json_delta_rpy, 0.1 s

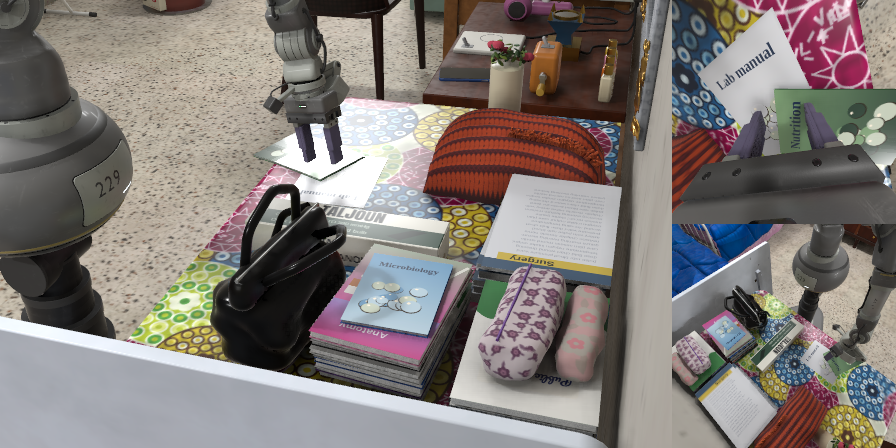R 382 365 41, 19 -7 -98, -94 28 -21, 55. Camera 886 -981 769, -29 80 -52, 95 32 -4

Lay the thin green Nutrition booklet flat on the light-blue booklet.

{"arm": {"position": {"x": -15.9, "y": 7.7, "z": 2.4}, "rotation": {"roll": -1.2, "pitch": -4.0, "yaw": 0.0}, "grip": 0.48}}
